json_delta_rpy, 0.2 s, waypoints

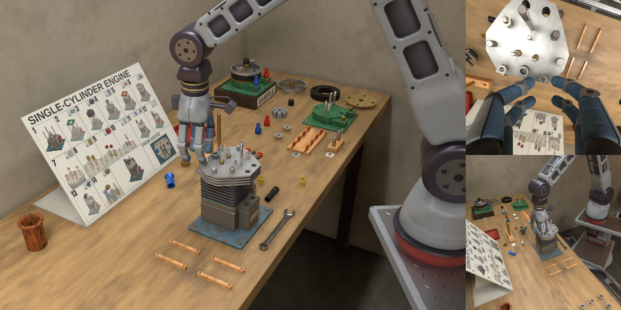R 783 -187 203, 0 0 -100, 29 96 0, 25, tips 18 -20 146, 18 21 147, -18 21 147, -18 -21 146. Base. Camera 755 753 761, -5 -85 -52, -100 6 0

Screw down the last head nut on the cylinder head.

{"arm": {"position": {"x": 1.2, "y": 4.7, "z": -4.4}, "rotation": {"roll": 0.0, "pitch": 0.0, "yaw": 16.2}, "thumb": {"thumb_x": 0.0, "thumb_y": -0.7, "thumb_z": 0.1}, "index": {"index_x": 0.0, "index_y": -0.2, "index_z": 0.1}, "middle": {"middle_x": 0.0, "middle_y": -1.4, "middle_z": 0.0}, "ring": {"ring_x": 0.0, "ring_y": 1.4, "ring_z": 0.0}}}
